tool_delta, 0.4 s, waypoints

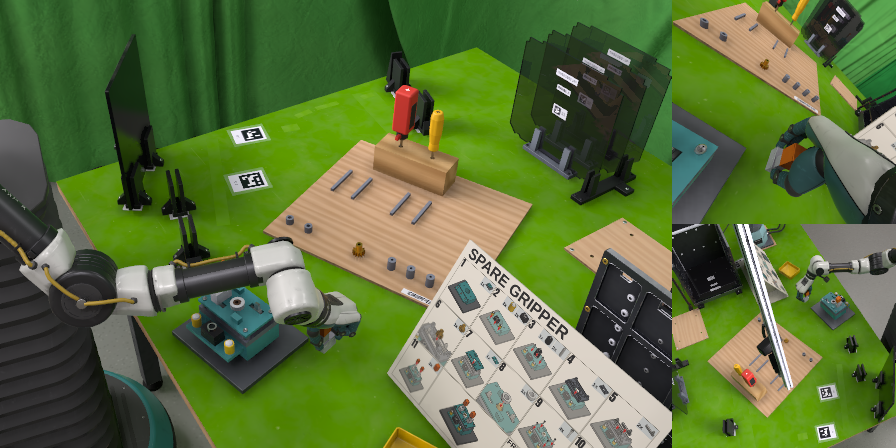R 17 1030 868, -1 100 0, 68 1 74, 27, tips 15 25 124, 24 68 125, 7 67 125, -10 43 56, -22 42 51. Base. Camera 1088, 2 66 75, 100 -3 0

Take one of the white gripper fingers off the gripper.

R500501522500499500485t505538484i497479493m499482492r500500500l500500500 B500500500
